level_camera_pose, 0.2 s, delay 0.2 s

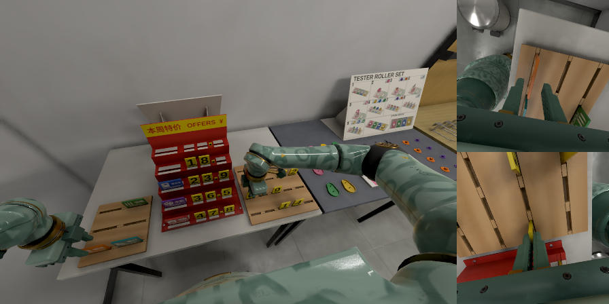R 90 547 287, 0 100 -1, 22 -1 -98, 4. L -426 520 100, 0 100 0, -22 0 98, 30. Base. Camera 591, 0 74 68, 100 0 0
R523637322500600499522499402004 L394630275500600500478500598030 B500500500

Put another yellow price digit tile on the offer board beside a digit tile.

R522631322500600499522499402000
